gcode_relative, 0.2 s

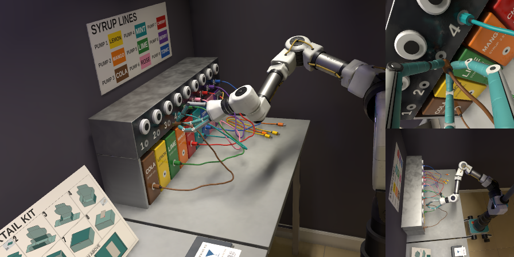R 744 -73 1118, 92 1 -40, -40 -1 -92, 11, tips 0 -17 197, 7 4 198, -9 5 198. Base. Camera 128 1101 1681, 40 -82 -41, -91 -39 -10

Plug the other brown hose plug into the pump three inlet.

G91 G1 X0.0 Y0.0 Z0.0 A0.0 B0.0 C0.0 S23.4
